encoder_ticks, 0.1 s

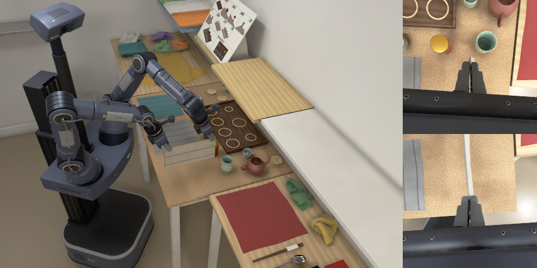R joints -29 17 5 110 -25 41 11, 432 -17 997, 34 24 -91, 58 -81 0, 2. L joints -29 41 -8 73 -38 65 71, 600 105 998, 34 25 -91, 58 -81 0, 2. Torso joints 457. Base. Camera 824 -1004 1993, -18 74 -65, 96 27 3
1723,2243,2103,3300,1759,2514,2175,2,1718,2515,1956,2879,1612,2784,2859,2,457,0,0,2048

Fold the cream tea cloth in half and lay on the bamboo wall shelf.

1725,2246,2102,3304,1756,2507,2176,0,1719,2517,1956,2884,1609,2778,2864,0,482,0,0,2048
